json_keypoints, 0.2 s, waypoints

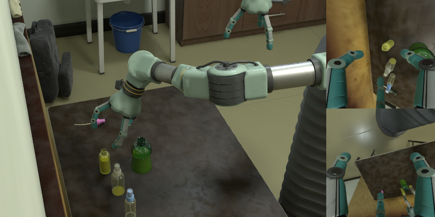R 413 3 348, 0 0 -100, 0 100 0, 142, tips 0 -82 147, 71 41 147, -71 41 147. L 672 449 167, 30 31 -90, -19 -91 -38, 93, tips 0 59 147, 46 -26 147, -45 -26 147. Camera 42 1376 1146, 35 -70 -62, -89 -46 2
{"right": {"points": [413.4, 2.8, 468.0, 413.5, -78.2, 348.0, 413.4, 83.9, 348.0], "thumb": [0.0, -81.8, 146.7], "index": [70.7, 40.7, 146.7], "middle": [-70.7, 40.7, 146.7]}, "left": {"points": [635.7, 411.4, 275.2, 660.6, 397.5, 145.6, 682.7, 500.1, 188.4], "thumb": [0.0, 59.3, 147.0], "index": [45.6, -26.1, 146.9], "middle": [-45.1, -26.2, 146.9]}}

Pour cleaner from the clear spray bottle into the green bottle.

{"right": {"points": [397.5, -14.5, 468.8, 397.2, -95.6, 348.8, 397.3, 66.5, 348.7]}, "left": {"points": [656.3, 417.3, 229.1, 684.2, 412.0, 103.2, 702.6, 497.8, 139.5], "thumb": [0.0, 51.3, 147.0], "index": [35.5, -20.1, 146.9], "middle": [-35.2, -20.2, 146.9]}}
